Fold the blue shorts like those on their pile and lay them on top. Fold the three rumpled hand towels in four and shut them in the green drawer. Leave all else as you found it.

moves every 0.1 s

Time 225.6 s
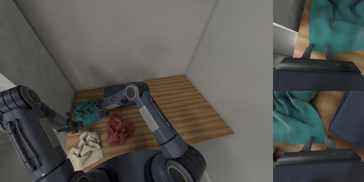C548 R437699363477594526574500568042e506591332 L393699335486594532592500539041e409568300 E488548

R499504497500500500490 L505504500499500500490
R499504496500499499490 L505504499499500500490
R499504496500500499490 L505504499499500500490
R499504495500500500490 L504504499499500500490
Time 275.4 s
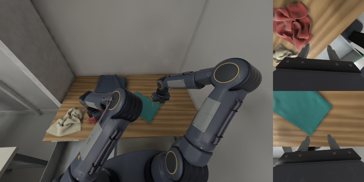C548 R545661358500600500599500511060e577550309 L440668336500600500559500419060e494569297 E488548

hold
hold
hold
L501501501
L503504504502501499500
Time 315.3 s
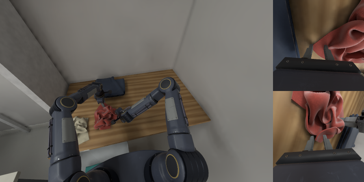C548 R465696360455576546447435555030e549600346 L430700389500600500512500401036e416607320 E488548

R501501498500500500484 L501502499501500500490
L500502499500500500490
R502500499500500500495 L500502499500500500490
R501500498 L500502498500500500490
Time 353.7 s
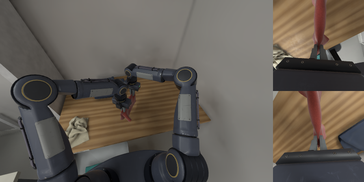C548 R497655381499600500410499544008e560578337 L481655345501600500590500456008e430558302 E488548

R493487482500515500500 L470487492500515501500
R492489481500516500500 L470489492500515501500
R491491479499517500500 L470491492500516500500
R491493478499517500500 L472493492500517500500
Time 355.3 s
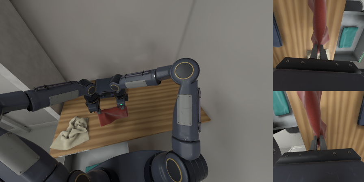C548 R480650347500600500488500599008e550561327 L443650340500600500512500401007e404556282 E488548

R487500476500518500500 L483499500500517500500
R486499474499518500500 L484499500500518500500
R486498473499518500500 L484499500500518500500
R485498472500518500500 L484499501500518500500
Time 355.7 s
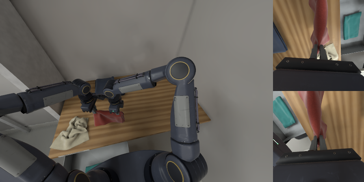C548 R474650336500600500514500599008e544558324 L436650341500600500487500401007e400558280 E488548

R486499474500517500500e486495494 L485499501500517500500
R488500478500514501500e489497496 L488499501500514500500
R492500484500511501500 L492499501501510501500
R497499490 L496499500501506501500
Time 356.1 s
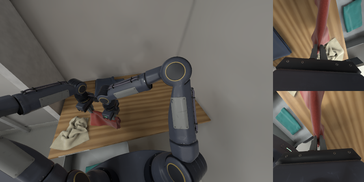C548 R469651328499600500531500595008e539556322 L431650341500600500470500405007e398559278 E488548

R500499496
L500499500500501500500
hold
hold
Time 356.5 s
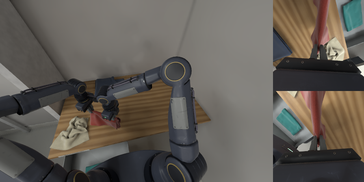C548 R469650328499600500532500595008e538556321 L431650341501600500468500405007e397559278 E488548

hold
hold
hold
hold
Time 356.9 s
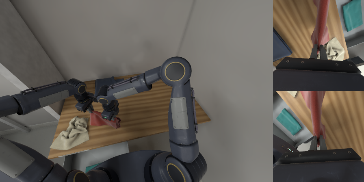C548 R469650328499600500532500595008e538556322 L431650341501600500468500405007e397559278 E488548

hold
hold
hold
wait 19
B498499504
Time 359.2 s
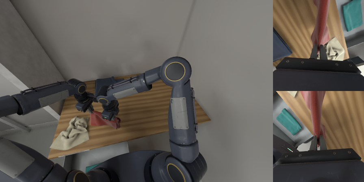C548 R469650328499600500532500595008e538556322 L431650341501600500468500405007e397559278 E488548

B491496514
B481492529
B472488543
B464483556
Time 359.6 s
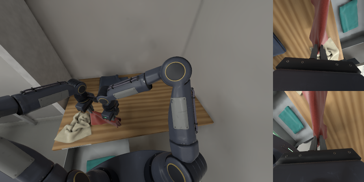C548 R469651327499600500532500595008e539555320 L431650341501600500468500405007e398559277 E488548

B460481564
B455478572
B453477576
B453477575
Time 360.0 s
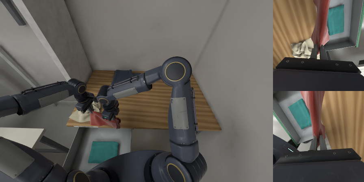C548 R469650328499600500532500595008e539555321 L431650341501600500468500405007e397559278 E488548

B455478573
B458480568
B465484556
B470487546
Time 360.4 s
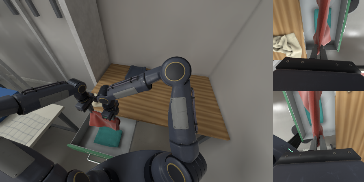C548 R469650328499600500532500595008e538556322 L431650342501600500468500405007e397560279 E488548

B480491532
B489495518
hold
hold
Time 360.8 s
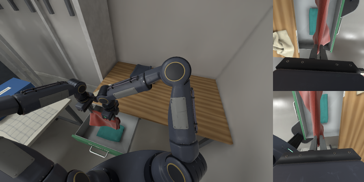C548 R469650329499600500532500595008e538556322 L431650342501600500468500405007e397560279 E488548

hold
hold
hold
hold
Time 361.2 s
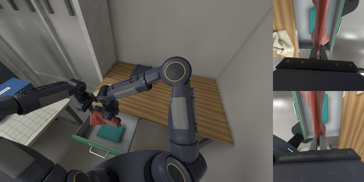C548 R469650328499600500532500595008e538556322 L431650341501600500468500405007e397559278 E488548

hold
R501499499500500500500 L501499499500500500500
L501499499
hold
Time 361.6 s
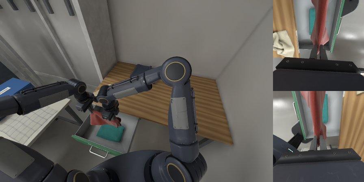C548 R469650328499600500533500595008e538555321 L431650341501600500467500406007e397559278 E488548

hold
hold
E513506
E539520
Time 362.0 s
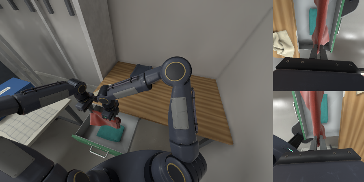C548 R469650328499600500533500594008e538555321 L431650341501600500467500406007e397559278 E488548

E570537
E592548
E592548
E570536
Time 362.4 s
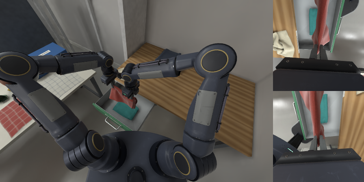C557 R497648336499600501558500582008e562553310 L465648359501600500442500418007e414557308 E504556

hold
hold
hold
hold
